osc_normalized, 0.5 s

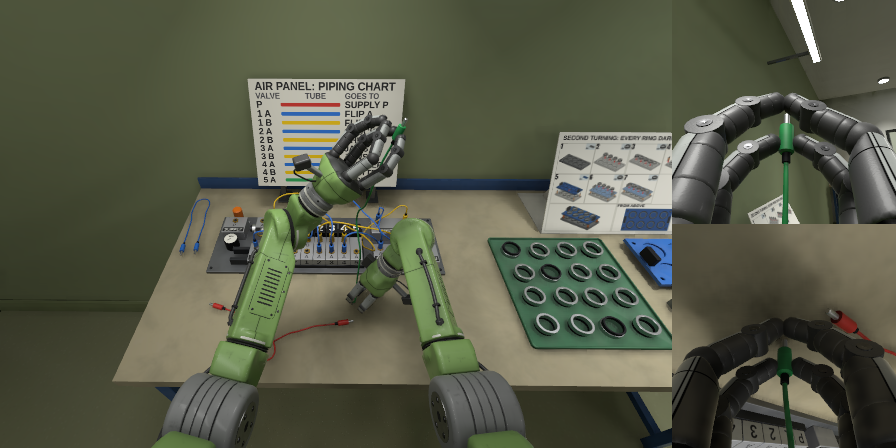R 547 -61 31, 1 36 -93, -75 62 23, 0, tips 18 -6 146, 18 6 146, -18 12 147, -18 -12 147. L 583 -81 478, 21 -70 68, -93 -35 -7, 0, tips 18 6 146, 18 -7 146, -18 -9 147, -18 15 147. Base. Head 0 46. Camera 115 0 749, 70 0 -72, 0 -100 0

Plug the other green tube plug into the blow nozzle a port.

[0.002, -0.062, 0.079, 0.000, 0.000, 0.000, 1.00, 0.000, 0.006, -0.004, 0.000, 0.000, 0.000, 0.000, 0.000, 0.000, 0.000, 0.000, 0.000, -0.008, 0.016, -0.032, 0.042, -0.012, 0.028, 0.99, 0.000, 0.000, 0.000, 0.000, 0.000, 0.000, 0.000, 0.000, 0.000, 0.000, 0.000, 0.000, 0.000, 0.000, 0.000, 0.000, 0.000]
